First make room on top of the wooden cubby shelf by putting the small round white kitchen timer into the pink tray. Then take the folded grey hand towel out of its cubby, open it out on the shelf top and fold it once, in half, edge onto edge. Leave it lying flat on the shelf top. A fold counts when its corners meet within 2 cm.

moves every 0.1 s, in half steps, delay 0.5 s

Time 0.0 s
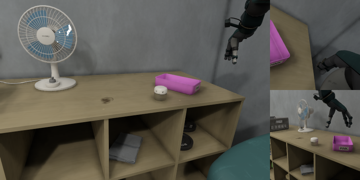C520 R609527441500600500524500597096t515488623i521606624m504606625e587436334

hold
R487504502500496500500
R470508501499492498500t500501500i500499500m500499500
R444514503501486497500
R422520504500480496500i500499500m500498500
R407526505500476496500m500499500
R401528506500476496500t500502501i500498501m500498500
R396528506500474496500t500501501i500500501m500499500
R393528505500474496500i500499501m500498500
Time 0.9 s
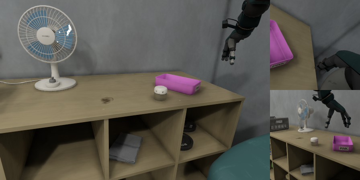C520 R605528441501600500521500598096t515489623i521605625m504606625e586436335

R394528507500474496500m500499500
R396528506500474496500t500501500
R393528505500474496500
R393528505502474495500i500499500m500499500
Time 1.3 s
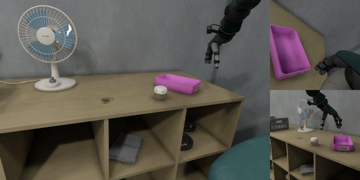C520 R587533442504600500504500600096t515490624i521604625m504604625e581437336

R395528504503476496500
R395528504503476496500t500501500i500499500m500499500
R397526503500476496500m500499500
R402526503500476496500
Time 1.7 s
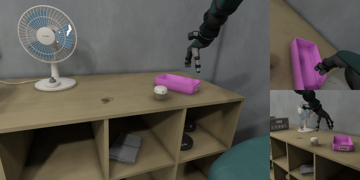C520 R566539444508600501485500599096t515491624i521603625m504603625e574439340

R415522503501480497500
R435516503504486498500
R461510501502492499500
R482504500
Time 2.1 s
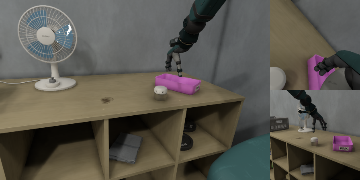C520 R546544445511599504468500595095t515492624i521601625m504602625e567443344

hold
hold
R501502497t500501500i500499500m500499500
R510516488t500502500i500498500m500498500
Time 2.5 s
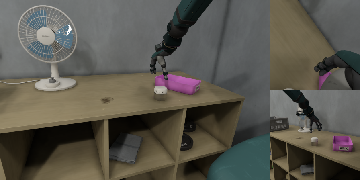C520 R530549446513599506456500590094t515492624i521601625m504602625e560447347

R521530479500502500500t500504500i500496500m500496500
R521548479t500507501i500497501m500498500
R515560486500502500500t500504500i500497500m500496500
R507568492t500506501i500496500m500498500
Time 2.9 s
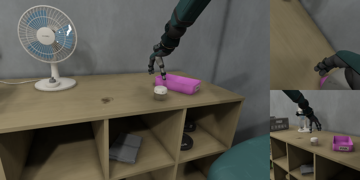C520 R529549446513599506455500589094t515492624i521601625m504602625e559448347

R503566496t500501500i500498499m500496500
R500558500t500505500i500499500m500498500
R500550500t500508500i500497501m500496500
R500530500t500498500i500499500m500499500
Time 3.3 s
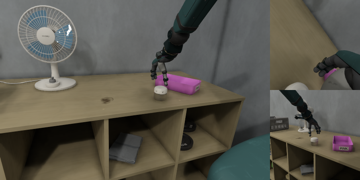C520 R532556442513599506456500590085t515498624i521598626m504599625e560448348

hold
hold
Ri500501500
Rt500505500i500494500m500494500
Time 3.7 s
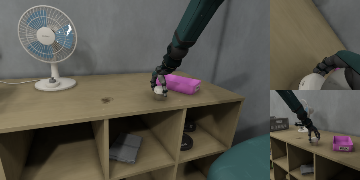C520 R533569442513599506456500590077t516503625i521594625m504595625e559454353

Rt500511500i500488500m500488500
Rt500511500i500488500m500488500
Rt500510500i500495500m500490500
Rt500497500i500495500m500495500
Rt500502500i500497500m500499500
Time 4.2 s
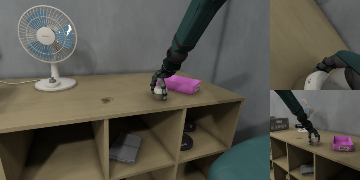C520 R533572442513599506456500590079t515500625i521593625m504594625e558456355

Rt500510499i500494499m500498499
Rt501520498i500491499m500496499
Ri500491499m500495499
Rt501520498i500487499m500492499
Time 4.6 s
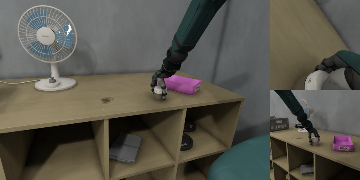C520 R533572442513599506456500590058t516509625i521582625m504582625e558456355

Rm500491499
Rt500519498
hold
R500496500
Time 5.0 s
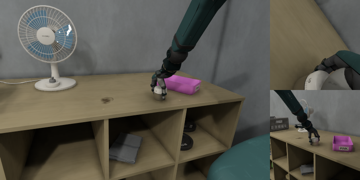C520 R533572442513599506456500590055t516511624i521580625m504582625e558456355

R500476500
R500452500
R500426500
R504412505500502500500
R518418529500504500500
R536438556500508500500
R549468583500512500500
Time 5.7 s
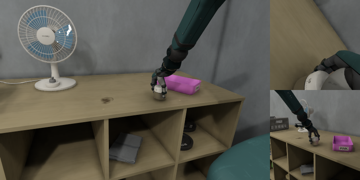C520 R533569442513599506456500590055t516510625i522579626m504581626e558455354

R559488594500514500500
R563498598500514500500
R563498598500512500500
R564498600502512499500
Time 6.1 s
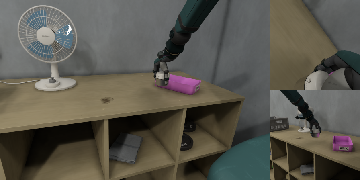C520 R535553445513599506458500591055t515510625i522579626m504581626e561448348

R563500598502510499500
R559508594502510499500
R551518582503508501500
R535536554503506501500
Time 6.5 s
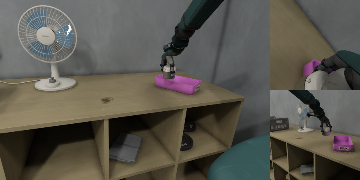C520 R547550464513599504467501594055t515510625i522579626m504581626e564456356

R518552524
R505560506
R501562502
R501558502
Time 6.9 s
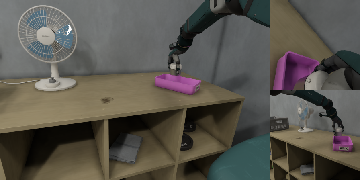C520 R559551484514599502474501597055t515510625i522579626m504581626e569476368

R500550500
R500528500
R500510500
Rt502520498i498488498m501492498
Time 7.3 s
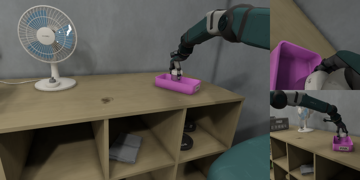C520 R562562489514599503476501597055t515510625i522579626m504581626e571493373

hold
R500500500t501516499i499490499m501494499
Rt500506500i500496500m500498500
Rt499499500i501501500m500501500
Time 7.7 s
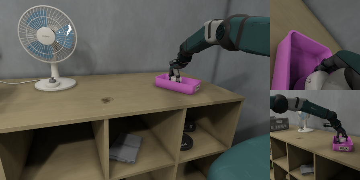C520 R562570489514599503476500597055t515510625i522579626m504581626e571499374

Rt499498500i501503500m500503500
Rt499496500i501505500m500505500
Rt499491500i500512500m500510500
Rt500493500i500509500m500508500
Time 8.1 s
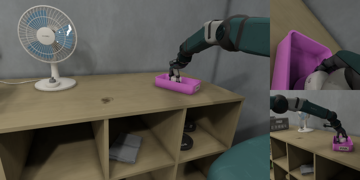C520 R562571489514599503476500597055t516510625i521579626m504581625e571499374

Rt500498500
R500498500
R500484500
R500462500i499500500
R501438497
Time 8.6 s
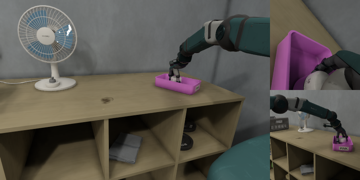C520 R562570489514599503476500597067t515504625i522586626m504587626e571499374

R501424497
R500418487
R501424470
R505440446
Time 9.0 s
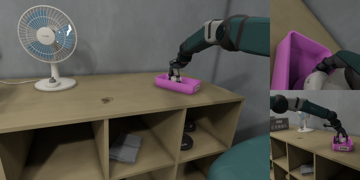C520 R562569489514599503476500597075t515502625i522591626m504592626e571498374

R506462426
R505480429
R504488445
R501496470
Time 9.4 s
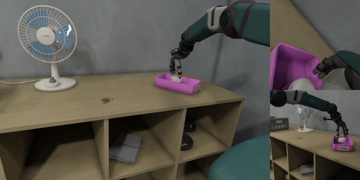C520 R562555488514599504476500597074t515502625i521591626m504592626e571488372

R501498488
hold
hold
R493500481498500501500
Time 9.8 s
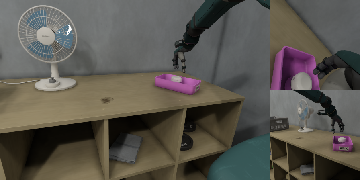C520 R563546475514599504476499597074t515502625i521591626m504592626e571464362

R482500458496500502500t500499500i500501500
R471500432496498502500t500503500i500498500m500498500
R463500415495498503500t500502500i500499500
R460500404493498503500t500504500i500498500
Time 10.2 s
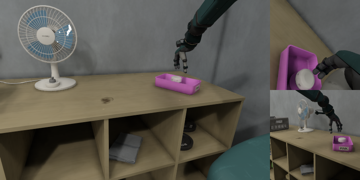C520 R563545471514599504476500597074t515502625i521591626m504592626e572460360

R458500400491498504500t500500499
R456500399491498504500t500503500i500498500m500498500
R456500399491496504500t500499500i500501500m500500499
R455500397490496503500i501500500
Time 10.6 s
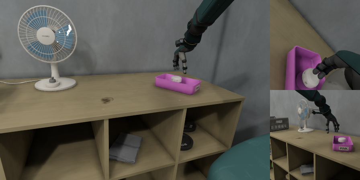C520 R560546463513599502475501597074t515502625i521591626m504591626e571455356

R456502399490496503500t499500500i500501500m500499500
R454506400491496504500t500505500i500498500m500498500
R450510402494498505500t500501500
R447514404495498507500t500503500i500498500m500498500
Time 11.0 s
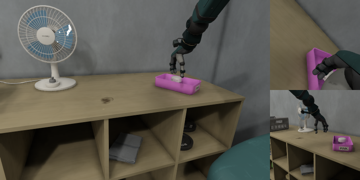C520 R552546443510599498474504596070t515505624i521589626m504590626e568443344

R443518405495500509500t500499500m500500501
R442526408496502511500
R439532412498502514500i500501500m500499500
R437540417499504516500t500504500i500499500
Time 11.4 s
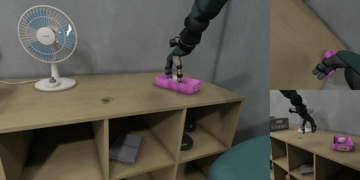C520 R543546422508599493471509595068t515506625i521589626m504588625e566435333

R438550423498506519500t500501500
R444568436498508519500t500503500i500498500m500499500
R450584451501508520500t500499500m500501500
R459598471502510519500m500501500
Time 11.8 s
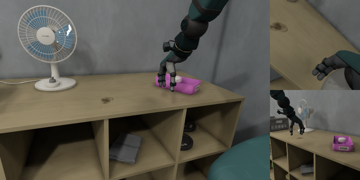C520 R532550403501600491470509595066t515507625i521588626m504588626e564431324

R466604485502512519500m500501500
R473608495502514519500m500499500
R478608500504514518500m500499500
R481606502504512518500
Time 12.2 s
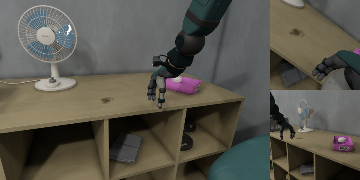C520 R520560388489599491473506596063t515509625i521587626m504586625e558432324

R481600502504512518500
R486582503503510514500
R490558503503506510500
R495530503501504506500
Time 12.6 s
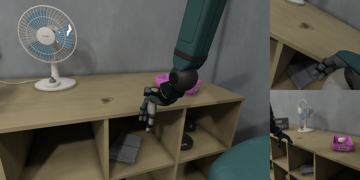C520 R513581384476597494480502598064t515508625i521586626m504587625e546445340

hold
hold
hold
hold
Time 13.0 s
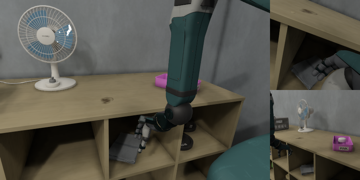C520 R509601384464593498488498599063t515508625i521586626m504586625e537466352

hold
R500510500e500510500
R500526500e500526500
R500542500e500542500
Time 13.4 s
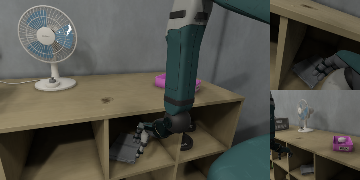C520 R508605384462592499490497599063t515508625i521586626m504586625e535470354

R500552500e499552503
R500556500e498556505
R500550500e499550503
R500544500e500546500
R502540499e502542499
R500532500e503534496
